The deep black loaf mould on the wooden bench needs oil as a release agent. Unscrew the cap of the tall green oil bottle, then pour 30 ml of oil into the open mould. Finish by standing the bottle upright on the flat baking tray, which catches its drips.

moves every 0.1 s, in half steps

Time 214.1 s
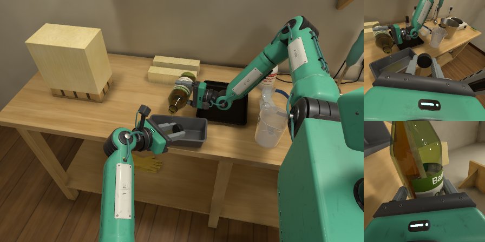C548 R492692466404500528503401513080e600616450 L497662384571541557563500422036e471655261

hold
hold
hold
hold
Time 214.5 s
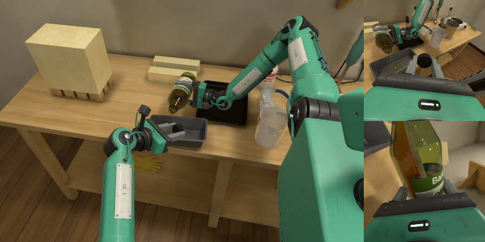C548 R492692466404500528503401513080e600616450 L497662384571541557563500422036e471655261

hold
hold
hold
hold
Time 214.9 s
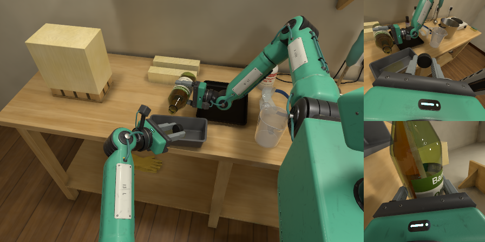C548 R492692466404500528503401513080e600616450 L497662384571541557563500422036e471655261

hold
hold
hold
hold
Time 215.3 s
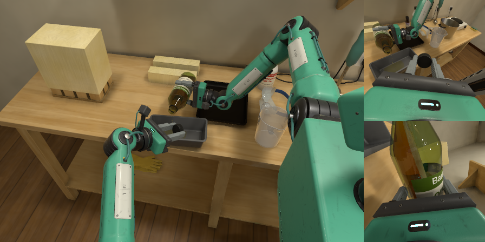C548 R492692466404500528503401513080e600616450 L497662384571541557563500422036e471655261

hold
hold
hold
hold
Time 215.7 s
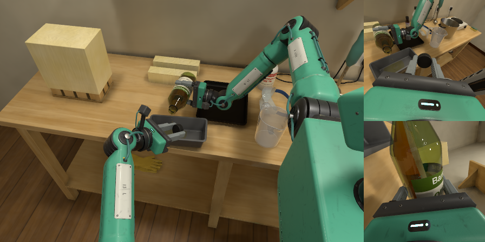C548 R492692466404500528503401513080e600616450 L497662384571541557563500422036e471655261

hold
hold
hold
hold
